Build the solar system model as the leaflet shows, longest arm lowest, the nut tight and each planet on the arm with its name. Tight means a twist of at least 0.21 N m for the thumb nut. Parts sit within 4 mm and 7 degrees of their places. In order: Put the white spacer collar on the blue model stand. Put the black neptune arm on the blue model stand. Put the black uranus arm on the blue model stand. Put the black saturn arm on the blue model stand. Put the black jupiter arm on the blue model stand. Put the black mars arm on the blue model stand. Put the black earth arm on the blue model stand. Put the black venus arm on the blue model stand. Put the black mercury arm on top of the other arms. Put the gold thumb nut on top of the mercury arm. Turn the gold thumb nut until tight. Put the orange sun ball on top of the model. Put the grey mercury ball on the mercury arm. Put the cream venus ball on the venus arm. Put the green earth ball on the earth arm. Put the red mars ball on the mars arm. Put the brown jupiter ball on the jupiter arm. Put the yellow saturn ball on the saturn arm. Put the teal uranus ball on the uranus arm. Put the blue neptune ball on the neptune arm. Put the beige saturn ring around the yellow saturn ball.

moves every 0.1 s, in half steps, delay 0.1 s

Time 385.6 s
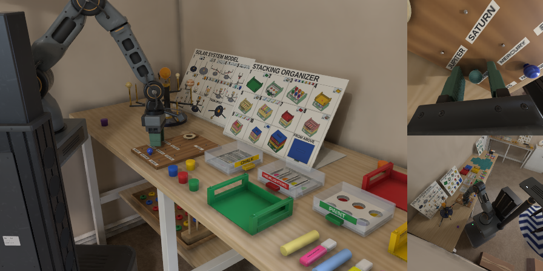C521 R460624554500600500490500400041e418501546

hold
R500500500500500500496
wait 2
R500500500500500500496
hold
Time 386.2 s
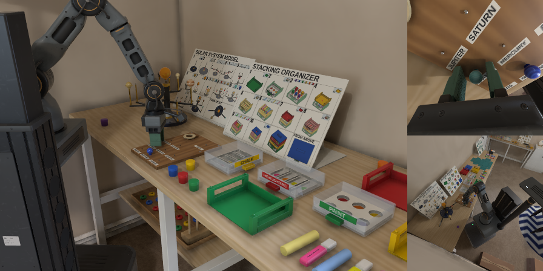C521 R460624554500600500490500400033e418501546

R500500500500500500496
hold
R500500500500500500496
hold
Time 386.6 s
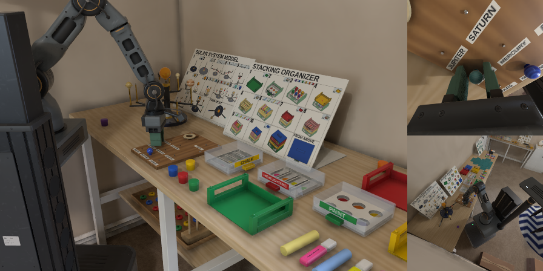C521 R460624554500600500490500400025e418501546

R500500500500500500496
hold
R500500500500500500496
hold
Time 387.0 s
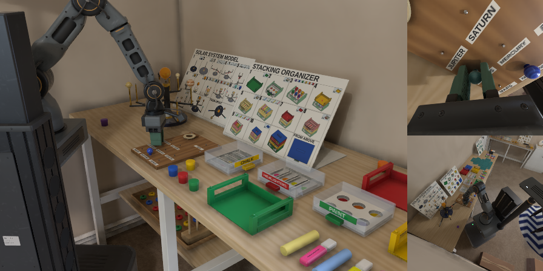C521 R460624554500600500490500400021e418501546

R500500500500500500496
hold
R500500500500500500505
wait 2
R500496500
R500492500
R500486500
R498480501
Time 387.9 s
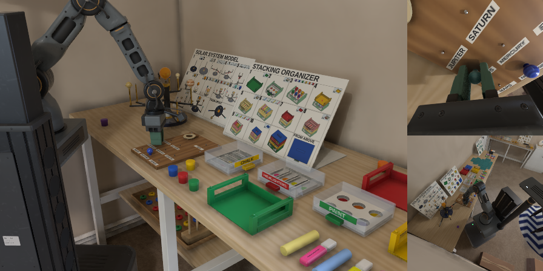C521 R460623554500600500490500400020e417500545

R498466501
R499452503
R502436506
R507426515
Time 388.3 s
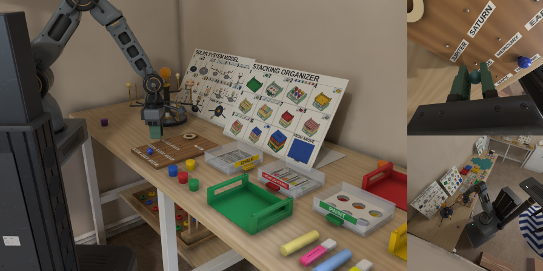C521 R460615554500600500490500400020e411495544

R518416530
R526412544
R530412549
R531414551
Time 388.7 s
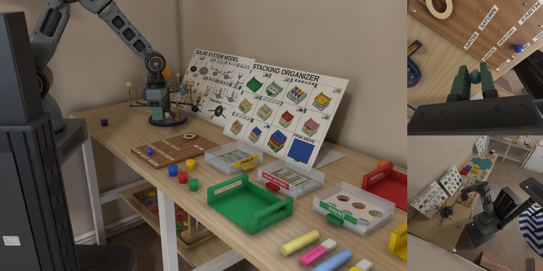C521 R464598561500600500490500400020e402490545

R535426556
R537446564
R540474567
R539494565
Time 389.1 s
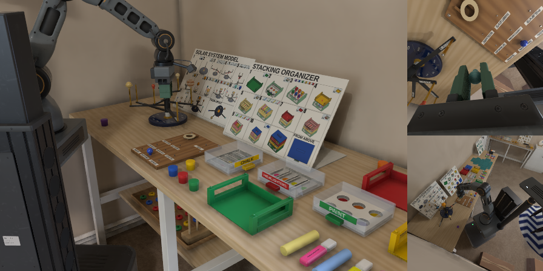C521 R471584573500600500490500400020e403491549

R533510550
R523516533
R511520515
R502520506
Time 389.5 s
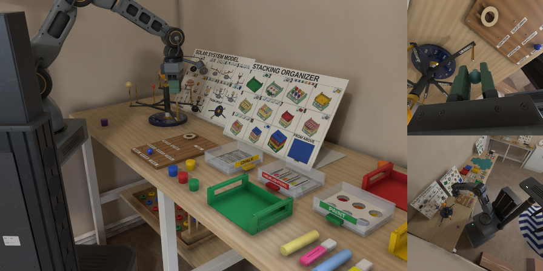C521 R477586583500600500490500400020e409496553

R498520501
R500516500
R500512500
R500510500
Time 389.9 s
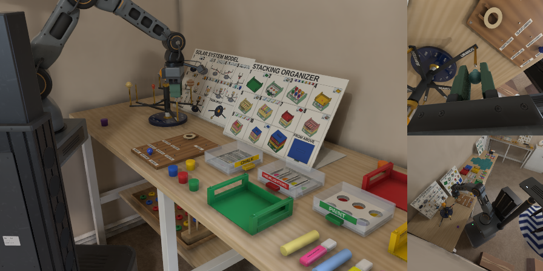C521 R477589583500600500490500400020e410497554

R499508498
hold
hold
R500500500
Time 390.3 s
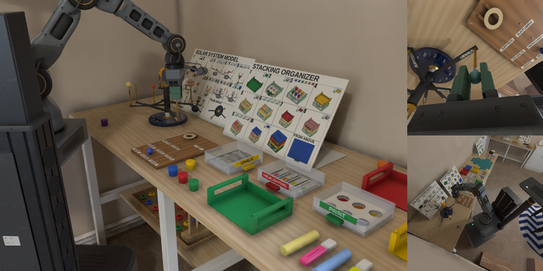C521 R477591583500600500490500400020e410497554

hold
hold
hold
hold
R503502501
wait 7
R502500499
hold
